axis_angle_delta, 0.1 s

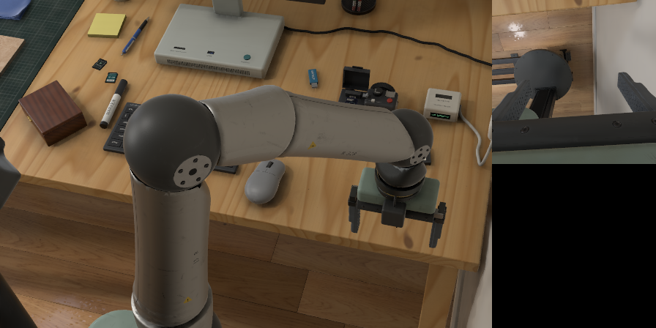R 309 -250 930, 0 0 -100, 0 -100 0, 110. Camera -358 -312 1934, 58 25 -78, 29 -95 -10

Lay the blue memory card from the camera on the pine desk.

position: 0.4 0.2 -0.1; gripper: 10.5
